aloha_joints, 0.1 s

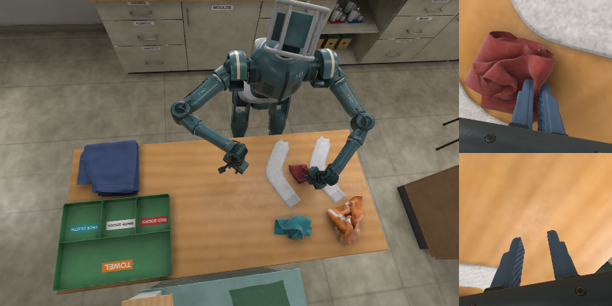R joints 83 54 -85 106 -94 91 -84, 448 -247 161, 0 0 -100, -70 -72 0, 30. L joints 79 29 -102 70 -76 78 -27, 489 163 30, -28 -13 -95, 86 41 -31, 7. Torso joints 413. Base. Camera 833 -404 1323, -37 12 -92, 11 99 8
[1.376, 0.512, -1.780, 1.214, -1.332, 1.363, -0.476, 0.07, 1.456, 0.950, -1.485, 1.856, -1.641, 1.582, -1.469, 0.27, 0.413, 0.000, 0.000, 0.000]

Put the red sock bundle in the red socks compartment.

[1.395, 0.514, -1.766, 1.213, -1.298, 1.412, -0.474, 0.06, 1.456, 0.949, -1.485, 1.855, -1.641, 1.582, -1.469, 0.27, 0.413, 0.000, 0.000, 0.000]
